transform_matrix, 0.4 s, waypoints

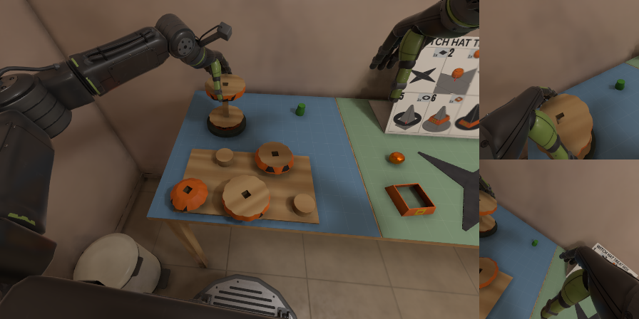R 511 -218 296, 0 0 -100, 100 0 0, 96, tips 15 -12 123, 21 106 124, 4 106 125, -13 107 122, -28 104 102. L 657 141 158, 4 -33 -94, -100 -3 -3, 96, tips 15 23 117, 21 -111 121, 4 -109 125, -12 -105 122, -28 -102 104. Base. Camera 98 11 513, 61 9 -79, 15 -99 0
right matrix: 0.000 1.000 -0.002 0.511 1.000 0.000 0.000 -0.218 0.000 -0.002 -1.000 0.296; gripper: 0.096; thumb: 0.015 -0.012 0.123; index: 0.021 0.106 0.124; middle: 0.004 0.106 0.125; ring: -0.013 0.107 0.122; little: -0.028 0.104 0.102
left matrix: 0.015 -0.999 0.039 0.657 -0.945 -0.027 -0.325 0.141 0.326 -0.033 -0.945 0.158; gripper: 0.096; thumb: 0.015 0.023 0.117; index: 0.021 -0.111 0.121; middle: 0.004 -0.109 0.125; ring: -0.012 -0.105 0.122; little: -0.028 -0.102 0.104
base: 0.000 0.000 0.000

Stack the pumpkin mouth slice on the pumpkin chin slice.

right matrix: -0.001 1.000 -0.002 0.511 1.000 0.001 0.000 -0.218 0.000 -0.002 -1.000 0.296
left matrix: 0.014 -0.999 0.040 0.658 -0.946 -0.026 -0.324 0.143 0.325 -0.034 -0.945 0.146; thumb: 0.013 0.016 0.120; index: 0.019 -0.104 0.123; middle: 0.005 -0.101 0.126; ring: -0.012 -0.103 0.122; little: -0.028 -0.104 0.103
